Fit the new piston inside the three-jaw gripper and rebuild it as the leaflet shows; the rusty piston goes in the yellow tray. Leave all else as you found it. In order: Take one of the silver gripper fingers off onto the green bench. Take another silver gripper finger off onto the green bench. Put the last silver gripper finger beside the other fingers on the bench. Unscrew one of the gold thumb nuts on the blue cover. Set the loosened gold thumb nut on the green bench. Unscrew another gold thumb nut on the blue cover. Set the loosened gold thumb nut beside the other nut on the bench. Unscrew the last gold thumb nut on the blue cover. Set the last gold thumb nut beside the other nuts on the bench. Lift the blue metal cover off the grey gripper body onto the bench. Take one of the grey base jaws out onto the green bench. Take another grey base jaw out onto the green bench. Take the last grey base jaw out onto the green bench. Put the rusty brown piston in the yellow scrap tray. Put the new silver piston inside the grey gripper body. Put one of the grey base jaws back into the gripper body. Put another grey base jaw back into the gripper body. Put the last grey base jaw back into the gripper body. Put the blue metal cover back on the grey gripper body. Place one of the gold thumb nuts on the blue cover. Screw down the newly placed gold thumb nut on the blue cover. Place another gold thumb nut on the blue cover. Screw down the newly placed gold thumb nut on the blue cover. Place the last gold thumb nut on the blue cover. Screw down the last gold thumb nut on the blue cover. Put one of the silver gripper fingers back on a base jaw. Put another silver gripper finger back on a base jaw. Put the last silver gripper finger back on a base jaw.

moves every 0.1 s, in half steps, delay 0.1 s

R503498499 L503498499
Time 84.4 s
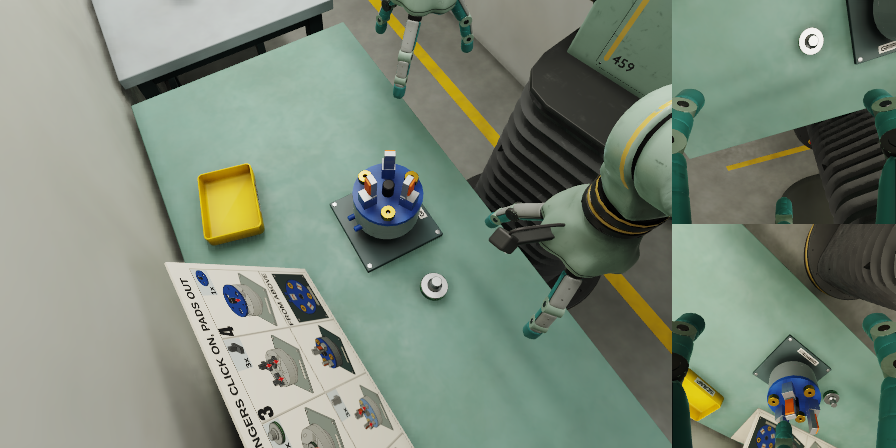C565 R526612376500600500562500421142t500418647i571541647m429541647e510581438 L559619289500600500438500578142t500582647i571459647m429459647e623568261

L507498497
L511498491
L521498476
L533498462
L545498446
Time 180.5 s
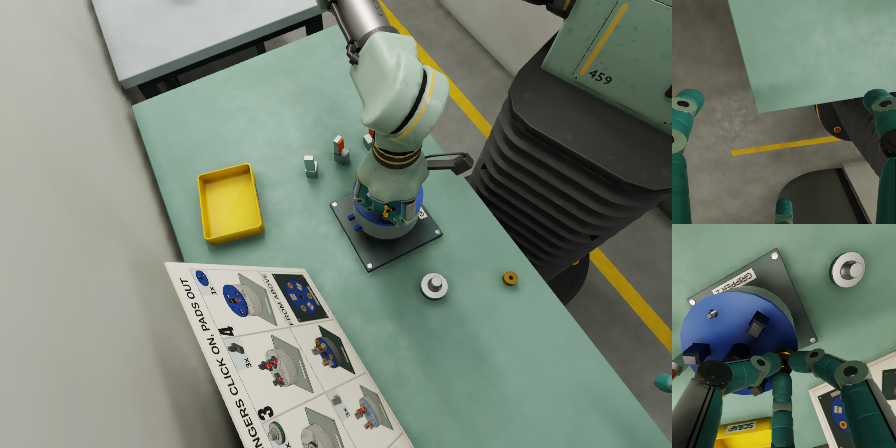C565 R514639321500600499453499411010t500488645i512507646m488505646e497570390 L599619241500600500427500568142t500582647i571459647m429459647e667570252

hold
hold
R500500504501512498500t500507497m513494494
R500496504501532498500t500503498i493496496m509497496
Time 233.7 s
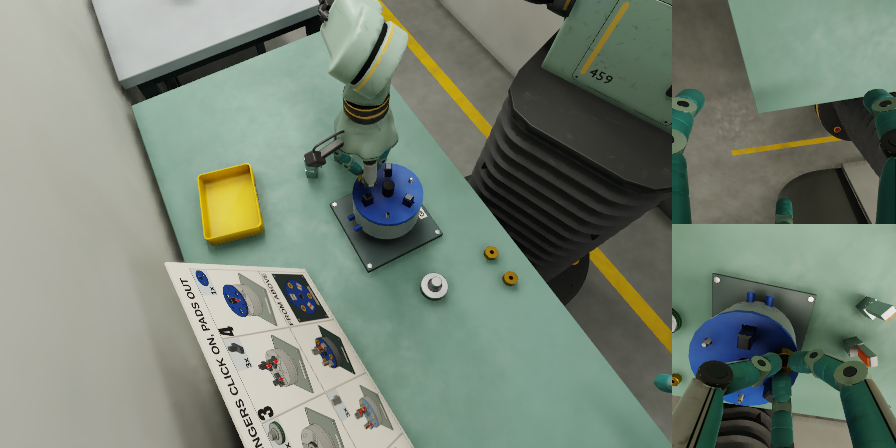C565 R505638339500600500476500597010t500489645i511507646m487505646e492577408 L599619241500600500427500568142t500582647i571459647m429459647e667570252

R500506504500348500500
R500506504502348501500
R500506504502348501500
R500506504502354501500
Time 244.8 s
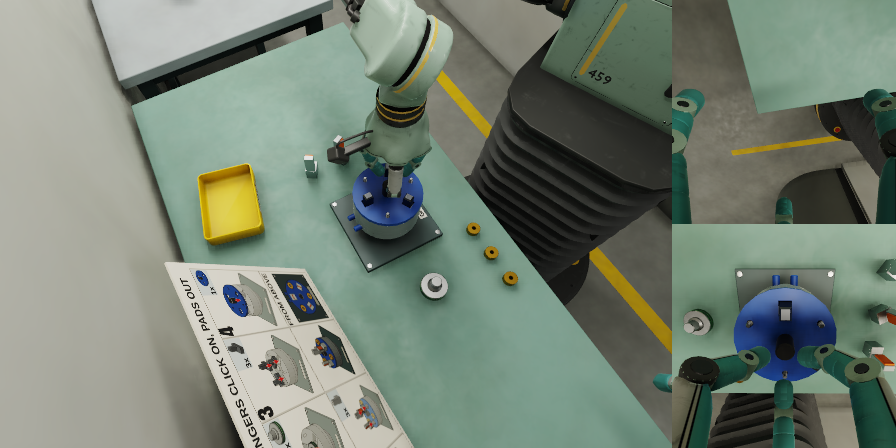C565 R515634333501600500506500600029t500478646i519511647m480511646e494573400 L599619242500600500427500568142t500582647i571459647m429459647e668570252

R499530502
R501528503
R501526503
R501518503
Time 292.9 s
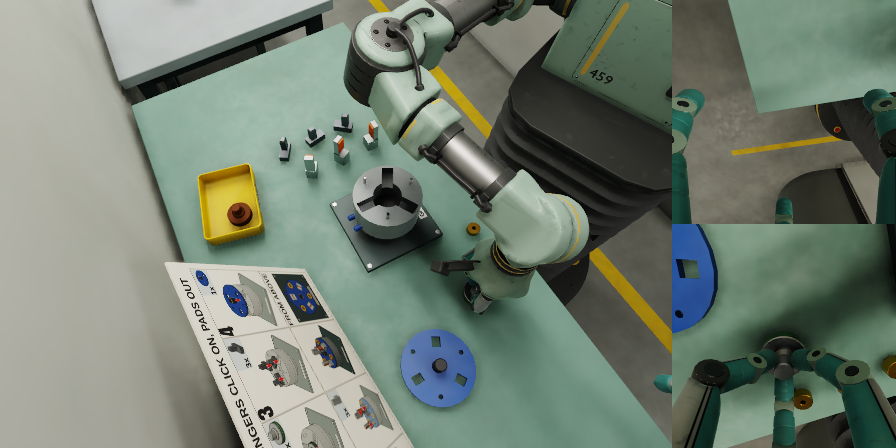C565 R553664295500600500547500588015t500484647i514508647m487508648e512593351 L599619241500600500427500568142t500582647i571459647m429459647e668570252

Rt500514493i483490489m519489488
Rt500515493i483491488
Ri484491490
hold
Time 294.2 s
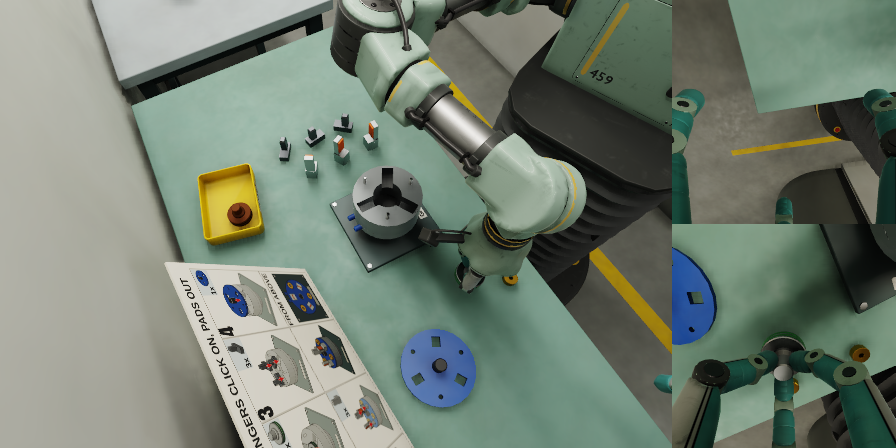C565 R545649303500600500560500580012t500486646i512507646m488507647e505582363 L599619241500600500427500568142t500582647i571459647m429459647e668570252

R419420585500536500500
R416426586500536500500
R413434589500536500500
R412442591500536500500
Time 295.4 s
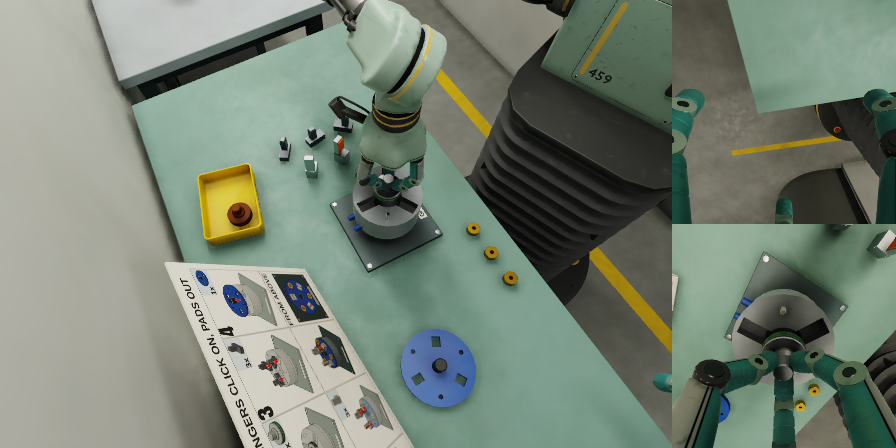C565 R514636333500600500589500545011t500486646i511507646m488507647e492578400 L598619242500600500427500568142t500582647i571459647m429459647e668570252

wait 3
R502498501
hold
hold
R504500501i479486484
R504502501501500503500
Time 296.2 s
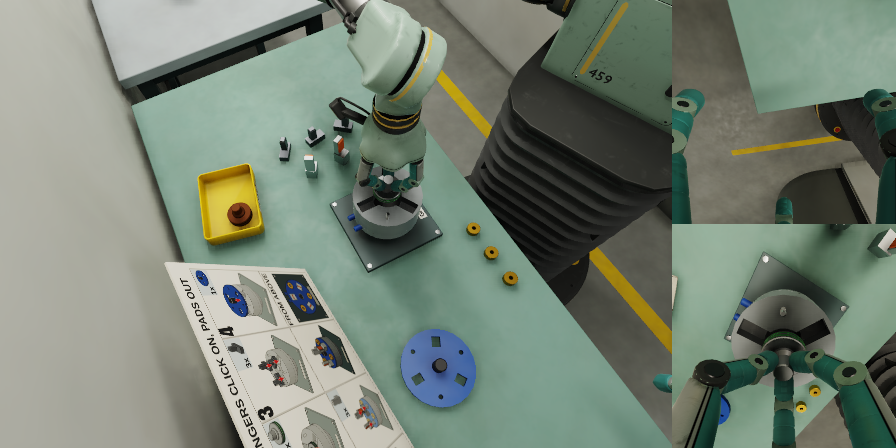C565 R515637333500600500589500545011t500486646i511507646m488507647e492578400 L599619242500600500427500568142t500582647i571459647m429459647e668570252

R504506500
R502508501
R502510501
R501510503
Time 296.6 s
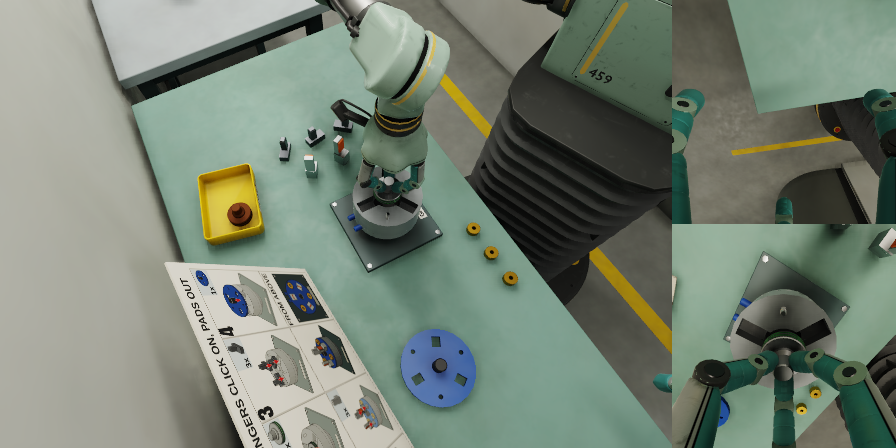C565 R515638333499600500589501545011t500486646i511507646m488507647e492579399 L599619242500600500427500568142t500582647i571459647m429459647e668570252

R501510503
R501510503
R501512503
R501514503
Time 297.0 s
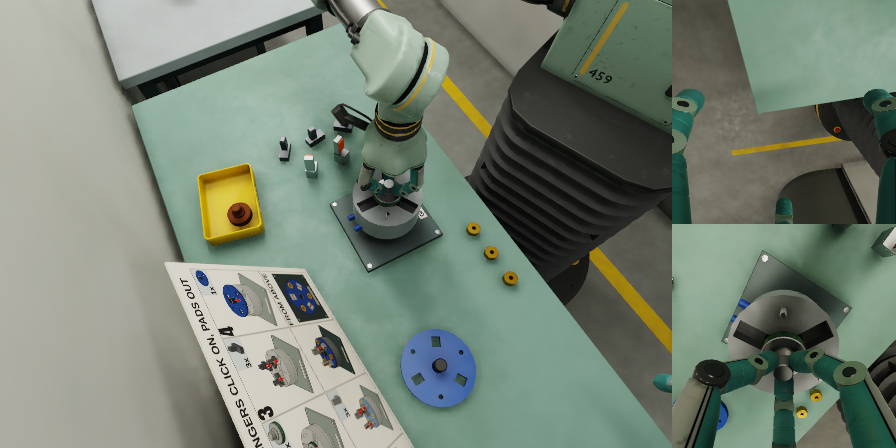C565 R515640332499600500589501545011t500486646i511507646m488507647e492580399 L599619242500600500427500568142t500582647i571459647m429459647e668570252

R501516503
R499516502
R501512503
R501512503
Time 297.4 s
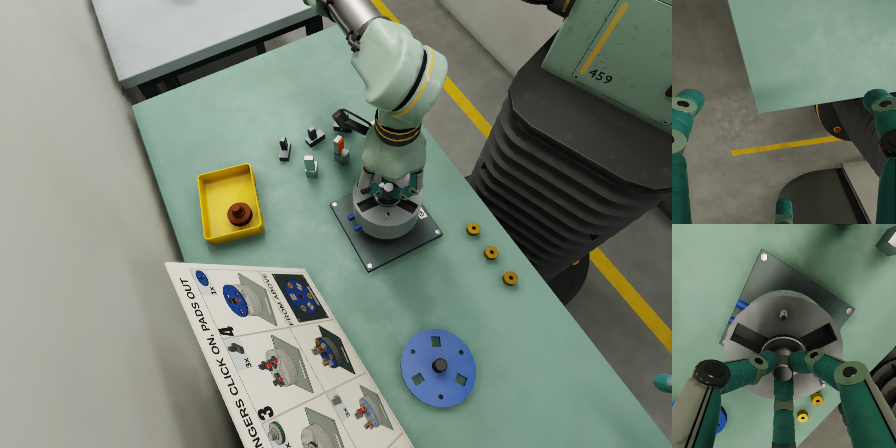C565 R515643332499600500589501545011t500486646i511507646m488506647e492581398 L599619242500600500427500568142t500582647i571459647m429459647e668570252

R501512503
R501514503
R501514503
R501514503
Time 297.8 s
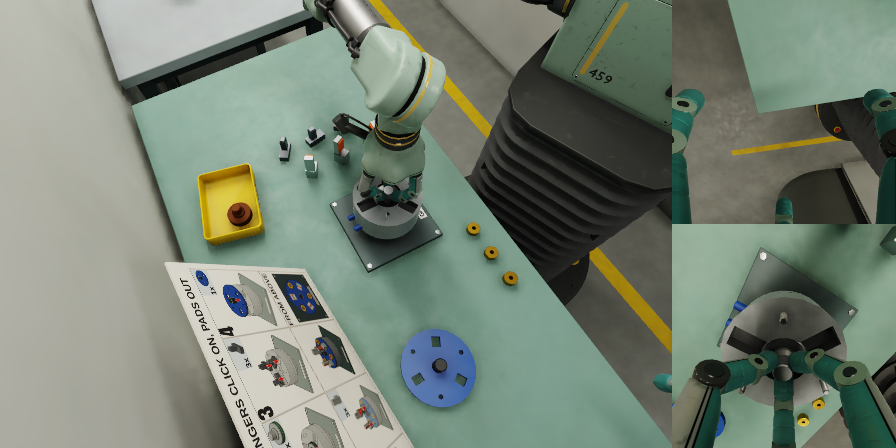C565 R515645332499600500589501545011t500486646i511507646m488506647e491582398 L599619242500600500427500568142t500582647i571459647m429459647e668570252

R501512503
R501512503
R501512503
hold
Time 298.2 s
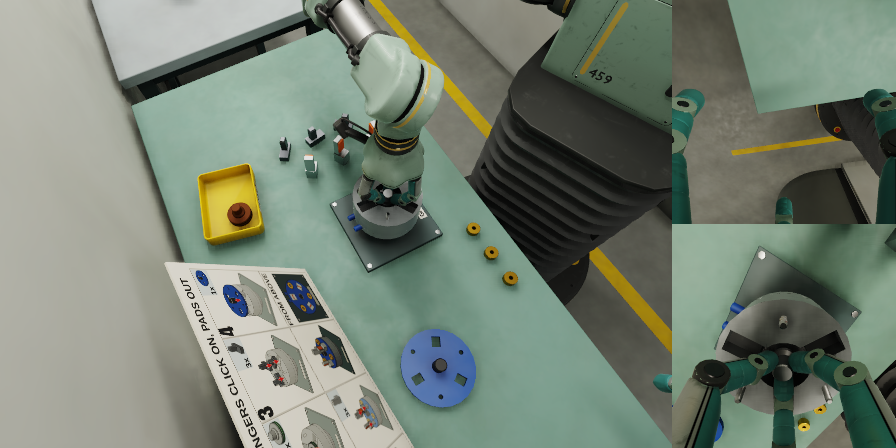C565 R515647332499600500589501545011t500486646i511507646m488506647e491584398 L599619242500600500427500568142t500582647i571459647m429459647e668570252

R501506503
R501504503
R501504503
R501504503
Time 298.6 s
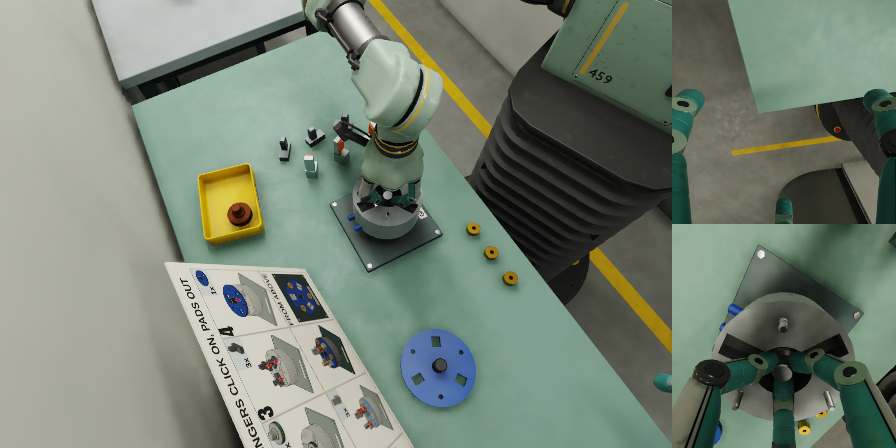C565 R515649333499600500589501545011t500486646i511507646m488506647e491585398 L599619242500600500427500568142t500582647i571459647m429459647e668570252

hold
hold
hold
Rt499514493i484489490m518489489
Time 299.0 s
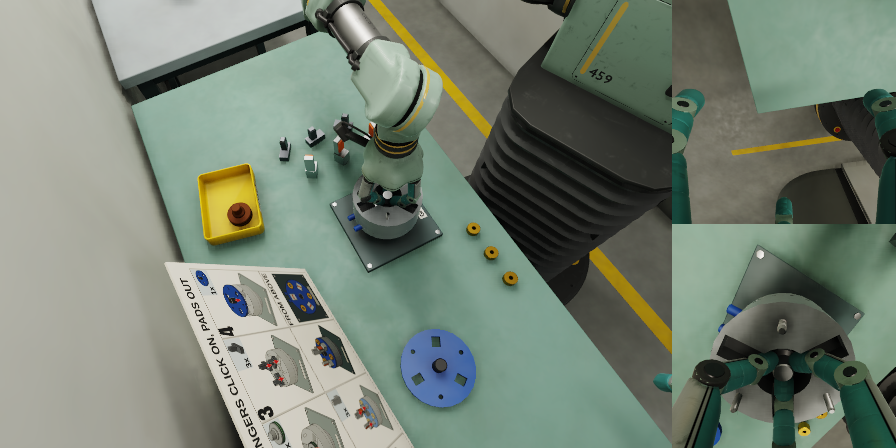C565 R515649333499600500589501545011t500486646i512507646m489507646e491585398 L599619242500600500427500568142t500582647i571459647m429459647e668570252

R499498502t500505498i494496497m506496497
Rt500499500i501500500m499500500
R499496502t500498500i502501500m498501500
R501486503t500497500i502501500m498501500
R501470503t500501500i499500500m501500500
R500446504500498500500t500496500i503502500m496502500
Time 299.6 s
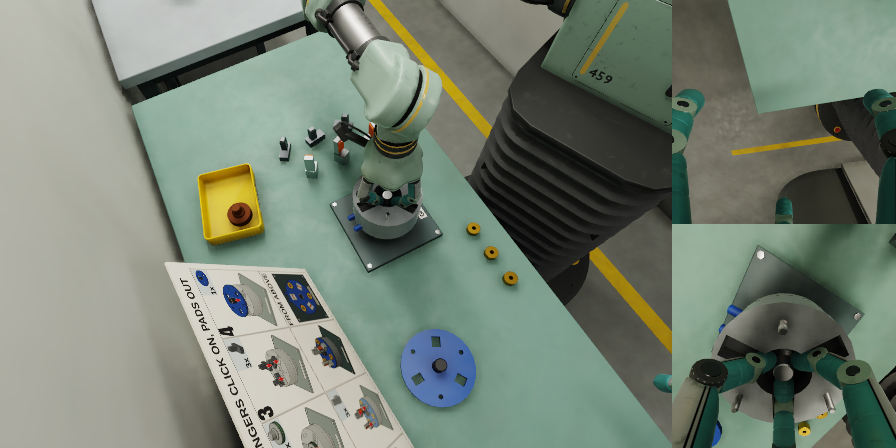C565 R515649333499600500589501545017t500483647i514508646m486508647e491585398 L599619241500600500427500568142t500582647i571459647m429459647e668570252

R498428512500496500500t500493500i507504500m492504500
R489422541500490500500t500492500
R479428573500486500500
R469448604500482500500
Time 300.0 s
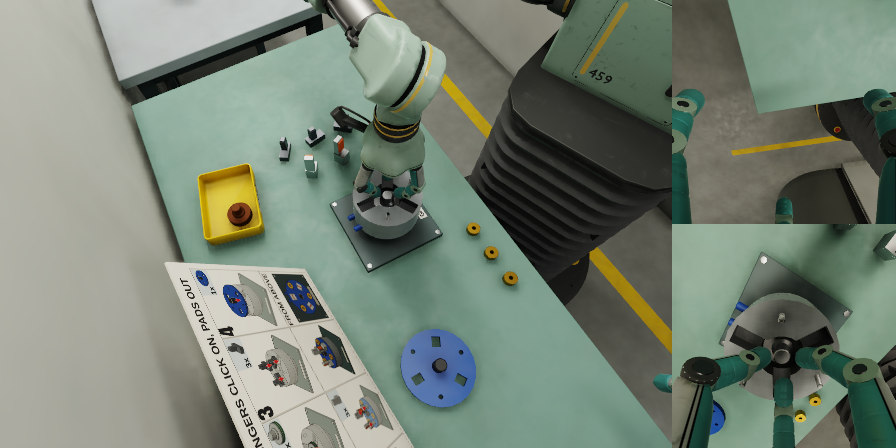C565 R514640334499600500588501547029t500477647i519511646m480511647e492580401 L599619241500600500427500568142t500582647i571459647m429459647e668570252

R463470621500480500500
R460494628501478498500
R460508630501478498500
R460520628501480498500
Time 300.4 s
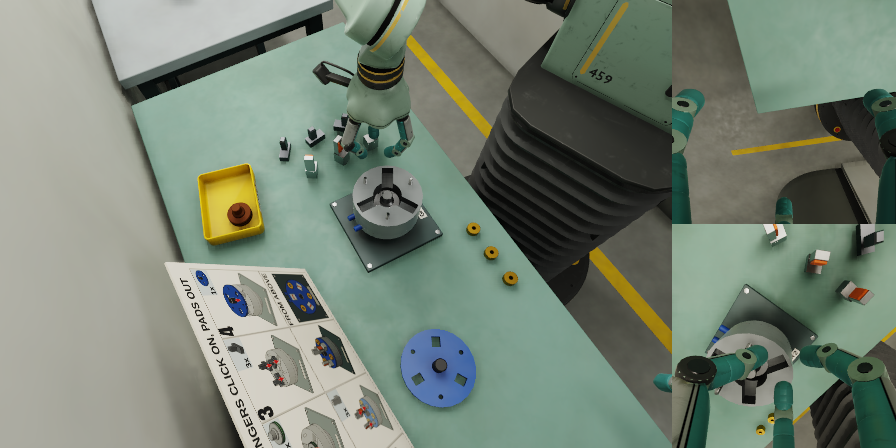C565 R509634351499600500583501555034t500475647i521512647m478512647e492578419 L599619242500600500427500568142t500582647i571459647m429459647e668570252

R461530626500480500500
R462540624500480500500
R463550621500480500500
R467562611502480501500
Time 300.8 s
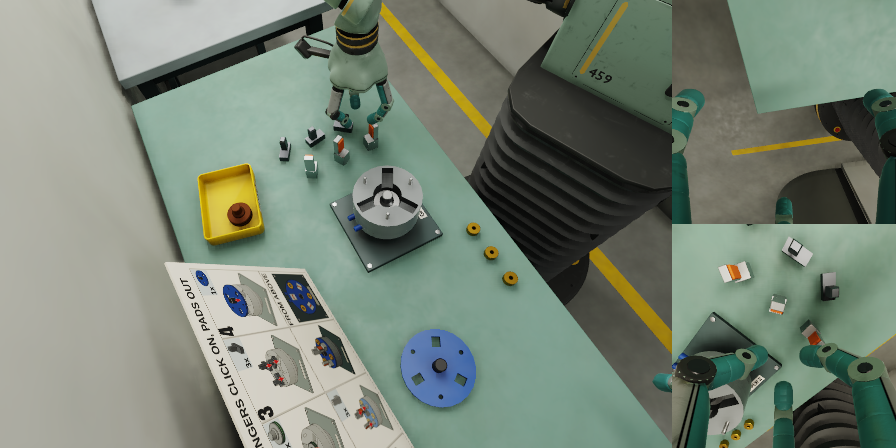C565 R502638371500600499577501564034t500475647i521512647m478512647e495584441 L598619242500600500427500568142t500582647i571459647m429459647e668570252

R472572598502480501500
R481576572502482501500
R489568547500486500500
R495548524
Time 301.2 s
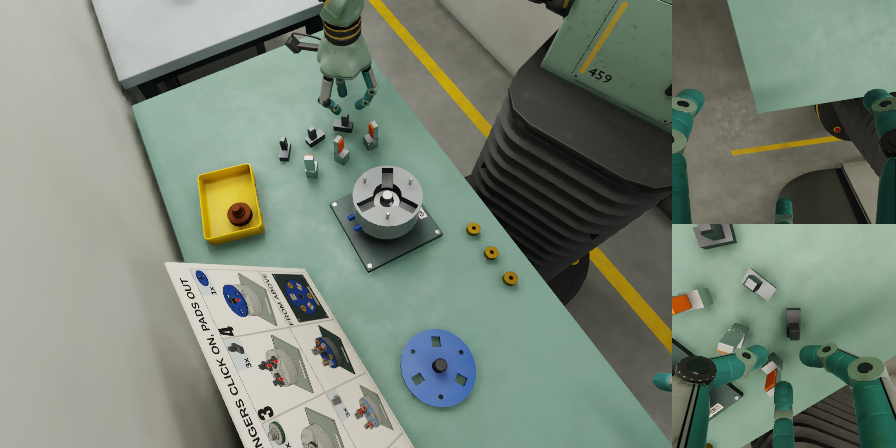C565 R497649387500600500569500572034t500475647i521512647m478512647e501594457 L598619242500600500427500568142t500582647i571459647m429459647e667570252

hold
hold
hold
hold
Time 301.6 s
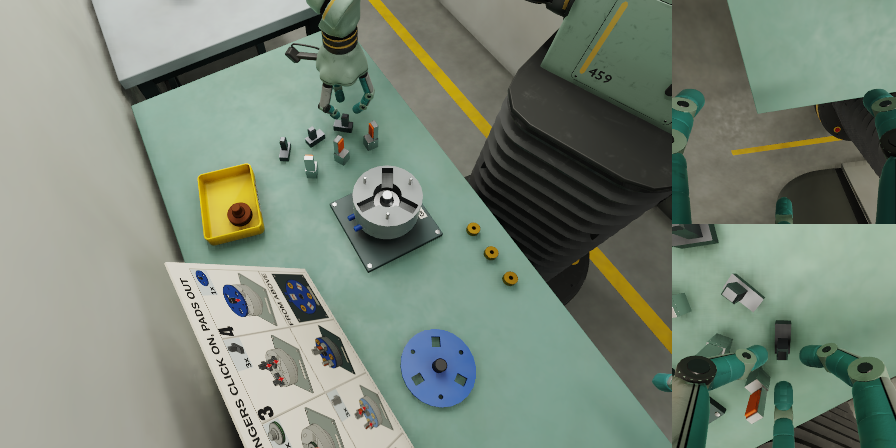C565 R496655390500600500566500575034t500475647i521512647m478512647e502597460 L598619242500600500427500568142t500582647i571459647m429459647e667570252

hold
hold
R503496499
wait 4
R500508500500502500500
R500520500500506500500
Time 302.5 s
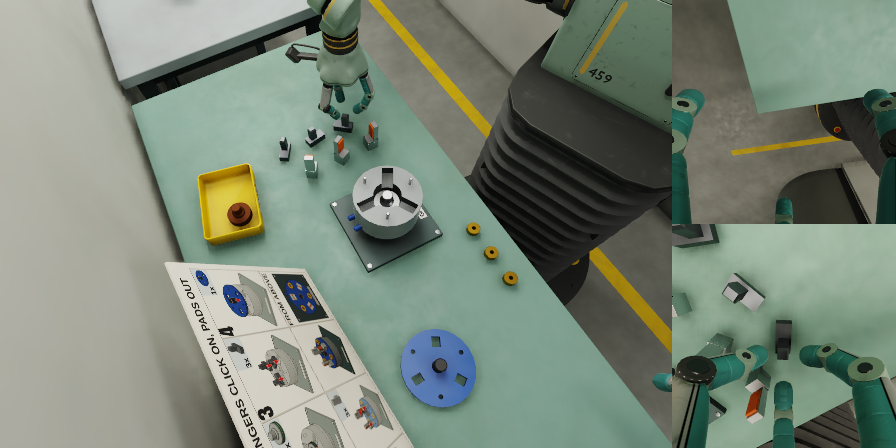C565 R496655389500600500567500575034t500475647i521512647m478512647e502596460 L598619242500600500427500568142t500582647i571459647m429459647e667570252

R500534500
R500542500
R501540503
R501534503
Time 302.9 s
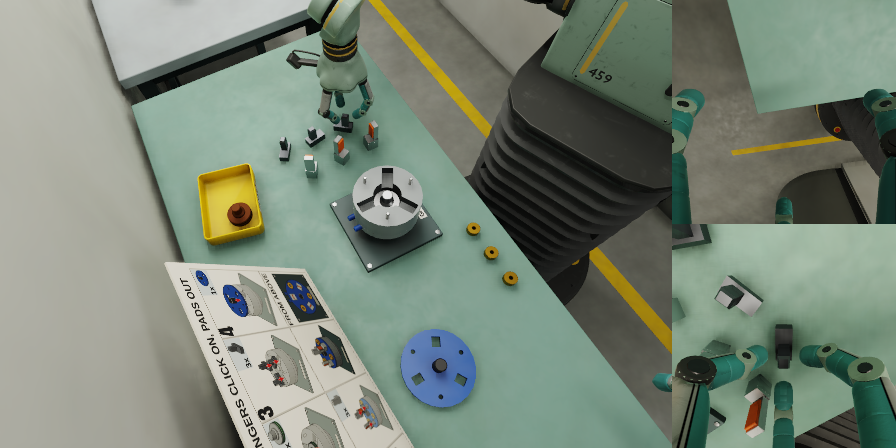C565 R496660389500600500568500573034t500475647i521512647m478512647e502598459 L598619242500600500427500568142t500582647i571459647m429459647e667570252

hold
hold
hold
Rt500504500i497498500m505498500
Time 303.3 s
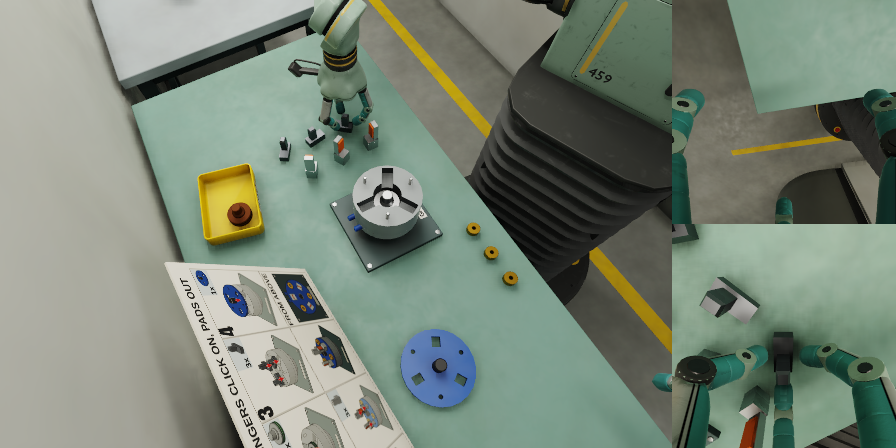C565 R496664389500600500569500573034t500475647i521512647m478512647e502598460 L598619242500600500427500568142t500582647i571459647m429459647e667570252

Rt500512500i490494500m512494500
Rt500512500i490494500
Rt500505500i497498500m503498499
Rt500504498i494497497m507496496
